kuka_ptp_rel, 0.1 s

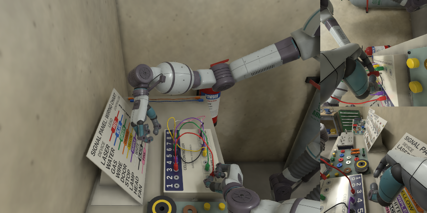R joints 73 9 -39 65 78 -85 -16, 769 107 179, -42 22 -88, 46 89 0, 8, tips 24 38 133, 26 79 135, 9 55 93. L joints 78 73 -90 110 153 -43 -164, 561 215 97, 58 -61 -54, 68 73 -9, 1, tips 24 -43 133, 27 -72 135, 9 -56 79. Torso joints 529. Base. Camera 703 747 761, 5 -83 -56, -100 -4 -3

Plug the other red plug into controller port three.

R: GRIP(8.6)
L: GRIP(0.5)
